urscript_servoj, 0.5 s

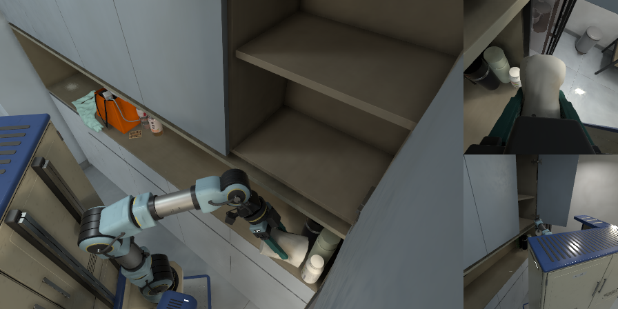R joints 73 -13 -13 91 -23 70 26, 84 -554 366, -29 -54 -79, -92 38 8, 48. Torso joints 446. Camera -233 -380 1113, 66 -6 -75, -10 -100 0
servoj([1.2694, -0.2248, -0.2352, 1.5821, -0.4045, 1.2198, 0.4500])
rq_move(100)
set_torso([0.446])

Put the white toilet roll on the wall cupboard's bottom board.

servoj([1.2076, -0.1545, -0.3153, 1.1674, -0.2294, 1.4174, 0.1184])
rq_move(111)
